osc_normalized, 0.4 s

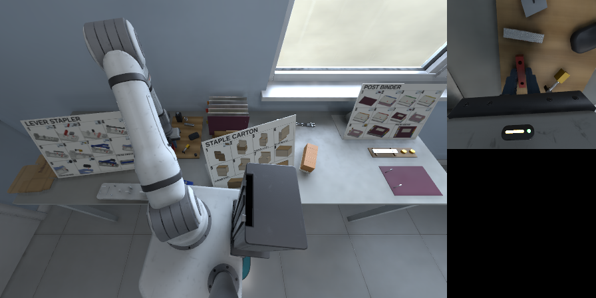R 249 -395 26, -1 0 -100, -97 -24 1, 16. Base. Head -85 58. Camera -70 81 793, 5 -53 -85, -100 -9 0

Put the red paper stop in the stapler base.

[0.000, -0.002, -0.002, 0.000, 0.000, 0.000, 0.85, 0.000, 0.000, 0.000, 0.000, 0.000]
